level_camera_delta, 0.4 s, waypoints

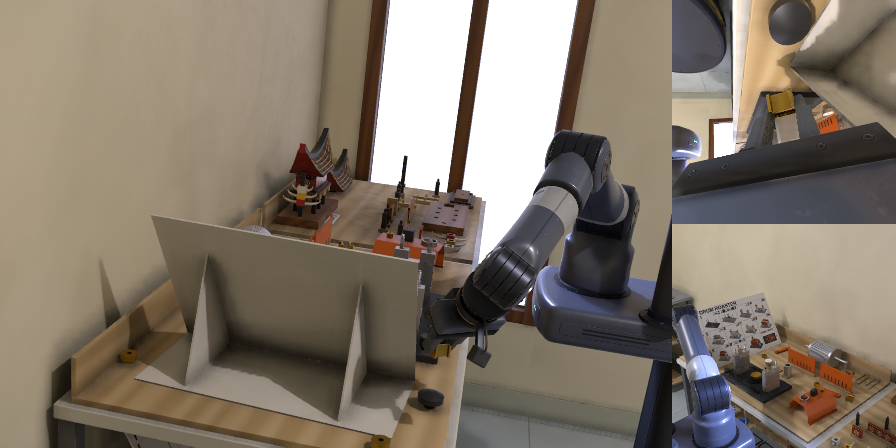R 219 535 1171, -23 76 60, -93 0 -36, 28. Base. Camera 634, 3 28 96, 100 -9 0

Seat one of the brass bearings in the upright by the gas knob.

R497403509500494500489 B500500500
